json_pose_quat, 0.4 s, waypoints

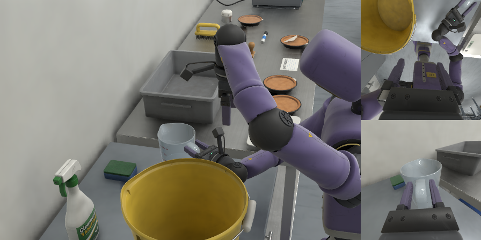R 472 -110 132, 85 -53 2, -53 -85 1, 34. L 319 75 392, 0 0 -100, 0 -100 0, 68. Camera 139 945 942, 28 -79 -54, -95 -29 -6
{"right": {"position": [0.472, -0.110, 0.132], "rotation": [0.198, 0.674, -0.190, 0.686], "gripper": 0.034}, "left": {"position": [0.319, 0.075, 0.392], "rotation": [0.000, -1.000, 0.000, 0.001], "gripper": 0.068}}

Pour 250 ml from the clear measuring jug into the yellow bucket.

{"right": {"position": [0.475, -0.112, 0.131], "rotation": [0.196, 0.674, -0.190, 0.686]}, "left": {"position": [0.319, 0.076, 0.392], "rotation": [0.001, -1.000, 0.000, 0.001]}}
